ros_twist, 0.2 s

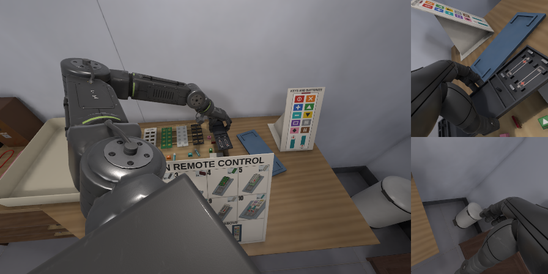R 505 -160 380, 0 0 -100, 100 0 0, 81, tips 13 -10 103, 18 89 104, 3 89 105, -11 90 102, -24 88 86. L 434 408 93, 1 0 -100, -90 43 -1, 53, tips 14 -7 104, 20 -72 105, 6 -72 105, -9 -35 47, -18 -35 43. Base. Head 53 49. Camera 100 63 599, 39 52 -76, 80 -61 0

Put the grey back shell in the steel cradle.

right_twist: {linear: {x: 0.000, y: 0.000, z: 0.000}, angular: {x: 0.00, y: 0.00, z: 0.00}}
right_gripper: {position: 0.081}
right_thumb: {thumb_x: 0.000, thumb_y: 0.000, thumb_z: 0.000}
right_index: {index_x: 0.000, index_y: 0.000, index_z: 0.000}
right_middle: {middle_x: 0.000, middle_y: 0.000, middle_z: 0.000}
right_ring: {ring_x: 0.000, ring_y: 0.000, ring_z: 0.000}
right_little: {little_x: 0.000, little_y: 0.000, little_z: 0.000}
left_twist: {linear: {x: 0.159, y: -0.172, z: -0.030}, angular: {x: 0.00, y: -0.05, z: 0.12}}
left_gripper: {position: 0.039}
left_thumb: {thumb_x: -0.005, thumb_y: 0.000, thumb_z: 0.003}
left_index: {index_x: 0.000, index_y: 0.000, index_z: 0.000}
left_middle: {middle_x: -0.004, middle_y: -0.005, middle_z: 0.000}
left_ring: {ring_x: 0.000, ring_y: 0.000, ring_z: 0.000}
left_little: {little_x: 0.000, little_y: 0.000, little_z: 0.000}
cmd_vel: {linear: {x: 0.000, y: 0.000}, angular: {z: 0.00}}
head: {pan: 0.00, tilt: 0.00}
